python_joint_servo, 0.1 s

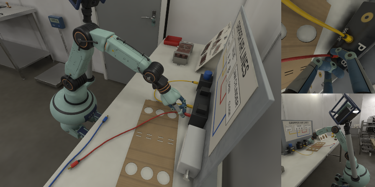R joints 3 13 86 5 28 -7, 679 -26 60, 64 0 -77, 77 0 64, 24, tips 0 28 100, 15 7 147, -14 7 147. Torso joints 36. Base. Camera 678 -542 618, -29 68 -67, 92 40 1
arm.servo_j([0.054, 0.226, 1.498, 0.090, 0.486, -0.116])
arm.gripper.move(0.024)
arm.move_thumb(0.000, 0.028, 0.100)
arm.move_index(0.015, 0.007, 0.147)
arm.move_middle(-0.014, 0.007, 0.147)
torso.move(0.036)
base.move(0.000, 0.000, 0.000)

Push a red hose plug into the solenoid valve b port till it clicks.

arm.servo_j([0.055, 0.226, 1.498, 0.091, 0.487, -0.117])
arm.gripper.move(0.035)
arm.move_thumb(0.000, 0.028, 0.101)
arm.move_index(0.021, 0.010, 0.146)
arm.move_middle(-0.020, 0.010, 0.146)
